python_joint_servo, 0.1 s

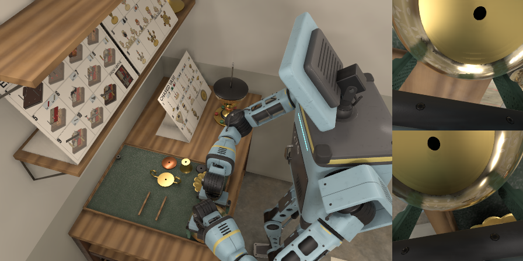R joints 63 2 -82 79 55 -93 0, 384 41 42, -2 -7 -100, 96 -27 0, 110. L joints 57 34 -71 96 54 -90 -48, 422 183 40, 1 6 -100, -97 26 0, 110. Torso joints 517. Base. Camera 418 722 1274, 3 -67 -74, -100 -4 -1
right.servo_j([1.103, 0.037, -1.436, 1.371, 0.966, -1.618, 0.003])
right.gripper.move(0.110)
left.servo_j([0.994, 0.595, -1.240, 1.684, 0.950, -1.575, -0.831])
left.gripper.move(0.110)
torso.move(0.517)
base.move(0.000, 0.000, 0.000)

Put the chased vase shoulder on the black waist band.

right.servo_j([1.092, 0.025, -1.427, 1.393, 0.951, -1.585, 0.030])
left.servo_j([0.975, 0.603, -1.230, 1.721, 0.978, -1.554, -0.824])
left.gripper.move(0.109)
